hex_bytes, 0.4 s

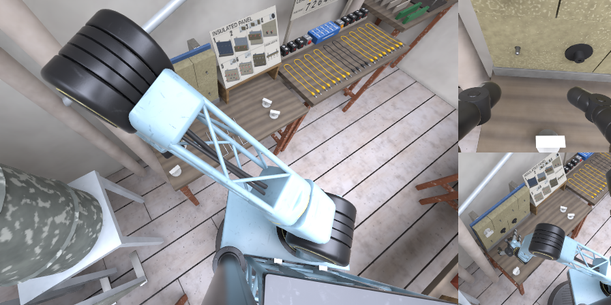R -333 802 505, -41 62 66, 84 -2 55, 71, tips 0 -48 176, 30 124 157, 0 46 178, -30 124 157. Base. Camera 1015, 0 91 42, 100 0 0

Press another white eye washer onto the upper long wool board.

6578CA8C18344667E888C800800800800800800800800800800800800800800800
